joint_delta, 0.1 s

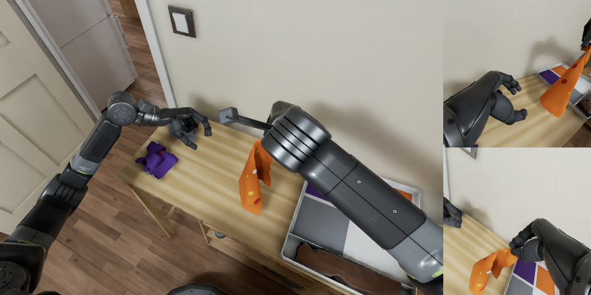R joints 110 32 -85 102 70 -73 69, 527 -40 1176, 14 18 -97, 98 14 16, 0, tips 15 40 125, 24 50 126, 7 47 126, -10 43 56, -22 41 51. L joints 45 39 -19 102 76 -74 35, 519 159 1062, -10 -67 -73, -98 20 -5, 42, tips 15 -18 124, 24 -75 125, 6 -75 125, -10 -40 66, -21 -39 60. Torso joints 311. Base. Camera 182 -123 1613, 50 31 -81, 47 -88 -5

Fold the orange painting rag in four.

R511487498493498485500500t502515495i498493498m498493496r500500500l501499501 L461485527466552526469500t500501500i500500500m500500500r500500500l500500500 B500500500
